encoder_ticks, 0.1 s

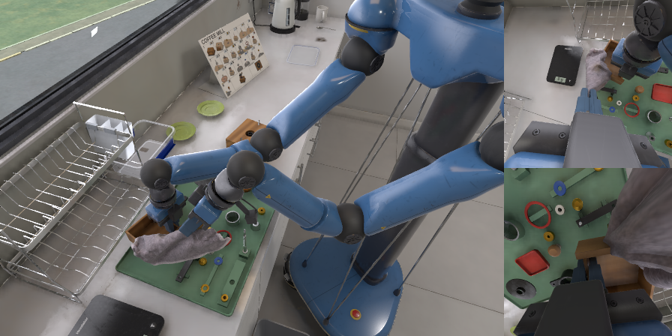R joints -2 52 53 0 -105 -113, 705 -189 964, 0 0 -100, 91 43 0, 9. L joints -25 43 92 -3 -98 -25, 684 -55 1121, 58 -21 -79, -65 -70 -29, 3. Torso joints 671. Base. Camera 749 371 1737, -34 -61 -71, -88 47 1
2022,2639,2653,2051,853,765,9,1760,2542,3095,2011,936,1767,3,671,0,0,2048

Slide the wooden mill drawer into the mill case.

2021,2639,2652,2049,853,766,0,1763,2539,3116,2012,918,1764,0,671,0,0,2048
